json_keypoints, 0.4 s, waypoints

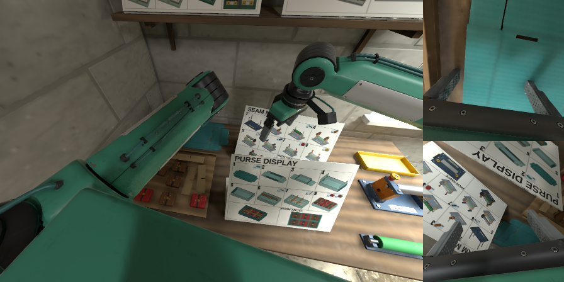R 514 -84 1203, 14 2 -99, -76 65 -9, 110. L 636 366 874, 2 0 -100, 99 14 2, 110. Base. Head 17 49. Camera 131 22 1528, 63 20 -75, 29 -96 0
{"right": {"points": [497.4, -86.1, 1321.8, 563.0, -126.0, 1209.0, 464.7, -41.8, 1196.9]}, "left": {"points": [633.1, 366.0, 993.7, 700.0, 375.3, 875.2, 571.5, 357.7, 872.3]}, "base": [0.0, 0.0, 0.000], "head": [0.299, 0.848]}

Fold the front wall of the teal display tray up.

{"right": {"points": [497.7, -86.0, 1321.5, 563.3, -125.9, 1208.7, 465.0, -41.7, 1196.6]}, "left": {"points": [650.5, 367.9, 991.7, 717.3, 377.2, 873.1, 588.5, 359.5, 870.4]}, "base": [0.1, 0.1, 0.000], "head": [0.301, 0.848]}
